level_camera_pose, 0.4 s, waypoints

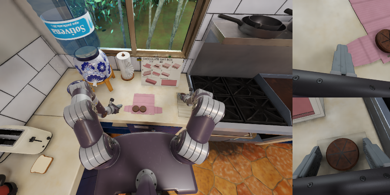R 385 831 580, 9 64 76, 99 0 -11, 87. L -243 823 446, 40 67 62, 84 0 -54, 0. Base. Camera 864, 0 84 55, 100 0 0
R596708395509564576599500489087 L439706361540567562584500446000 B500500500

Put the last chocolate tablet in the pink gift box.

L439706361541567562584500445000
